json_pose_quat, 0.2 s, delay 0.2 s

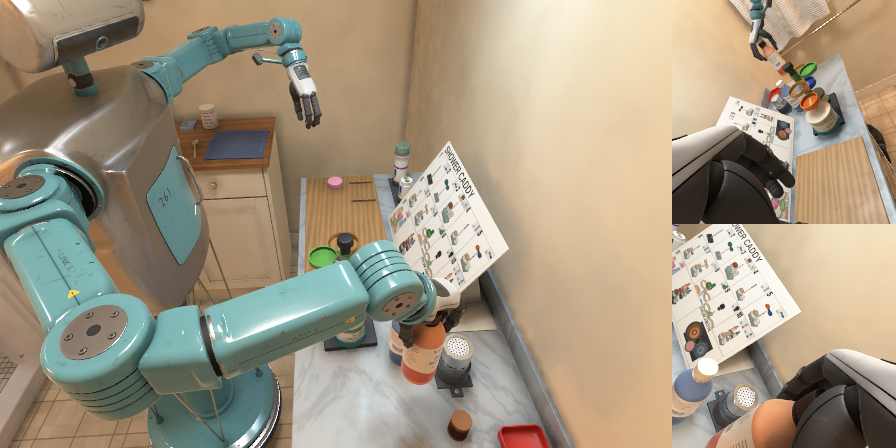R 591 -342 265, 0 0 -100, 88 48 0, 49, tips 15 14 124, 21 78 126, 4 78 126. L 402 299 321, 0 0 -100, -50 87 1, 37, tips 15 -21 125, 21 -73 126, 4 -73 126. Base. Camera 448 -691 787, 2 76 -65, 100 -5 -3
{"right": {"position": [0.591, -0.342, 0.265], "rotation": [0.000, 0.511, 0.859, 0.002], "gripper": 0.049, "thumb": [0.015, 0.014, 0.124], "index": [0.021, 0.078, 0.126], "middle": [0.004, 0.078, 0.126]}, "left": {"position": [0.402, 0.299, 0.321], "rotation": [0.002, 0.258, -0.966, -0.003], "gripper": 0.037, "thumb": [0.015, -0.021, 0.125], "index": [0.021, -0.073, 0.126], "middle": [0.004, -0.073, 0.126]}, "base": [0.000, 0.000, 0.000]}

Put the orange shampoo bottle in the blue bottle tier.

{"right": {"position": [0.573, -0.286, 0.318], "rotation": [-0.002, 0.477, 0.879, -0.001], "gripper": 0.034, "thumb": [0.016, 0.031, 0.122], "index": [0.020, 0.068, 0.124], "middle": [0.004, 0.071, 0.124]}, "left": {"rotation": [0.001, 0.258, -0.966, -0.003], "thumb": [0.015, -0.020, 0.125]}}
